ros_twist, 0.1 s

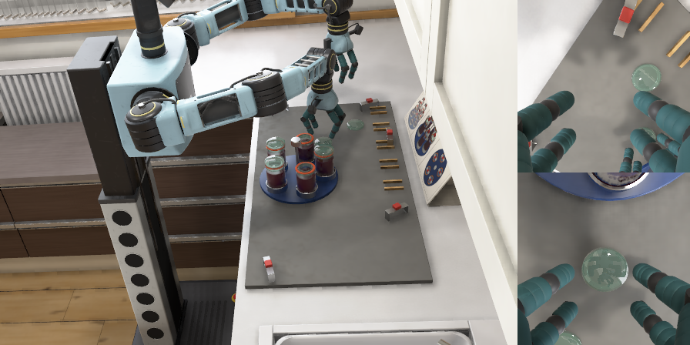R 472 110 64, 0 1 -100, -93 38 0, 47, tips 19 -31 131, 19 32 131, -19 32 131, -19 -31 131. L 526 259 163, 0 0 -100, 61 -79 0, 48, tips 19 32 131, 19 -32 131, -19 -33 131, -19 32 131. Base. Camera 456 -1433 1064, -10 80 -59, 99 5 -9

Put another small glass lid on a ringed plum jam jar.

right_twist: {linear: {x: -0.006, y: -0.004, z: -0.063}, angular: {x: 0.00, y: 0.00, z: 0.00}}
right_gripper: {position: 0.047}
right_thumb: {thumb_x: 0.000, thumb_y: 0.000, thumb_z: 0.000}
right_index: {index_x: 0.000, index_y: 0.000, index_z: 0.000}
right_middle: {middle_x: 0.000, middle_y: 0.000, middle_z: 0.000}
right_ring: {ring_x: 0.000, ring_y: 0.000, ring_z: 0.000}
left_twist: {linear: {x: 0.000, y: 0.000, z: 0.000}, angular: {x: 0.00, y: 0.00, z: 0.00}}
left_gripper: {position: 0.048}
left_thumb: {thumb_x: 0.000, thumb_y: 0.000, thumb_z: 0.000}
left_index: {index_x: 0.000, index_y: 0.000, index_z: 0.000}
left_middle: {middle_x: 0.000, middle_y: 0.000, middle_z: 0.000}
left_ring: {ring_x: 0.000, ring_y: 0.000, ring_z: 0.000}
cmd_vel: {linear: {x: 0.000, y: 0.000}, angular: {z: 0.00}}
